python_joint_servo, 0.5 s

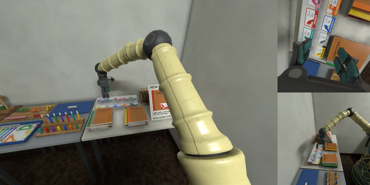R joints 130 13 29 74 -40 -61 138, 932 -164 192, 14 -5 -99, -93 33 -15, 74. Torso joints 490. Base. Head -29 28. Camera 130 -44 607, 77 -43 -47, -48 -88 0
arm.servo_j([2.274, 0.231, 0.500, 1.288, -0.693, -1.057, 2.403])
arm.gripper.move(0.074)
torso.move(0.490)
base.move(0.000, 0.000, 0.000)
head.move(-0.505, 0.490)

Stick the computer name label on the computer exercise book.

arm.servo_j([2.166, 0.216, 0.478, 1.279, -0.745, -0.943, 2.435])
arm.gripper.move(0.057)
torso.move(0.491)
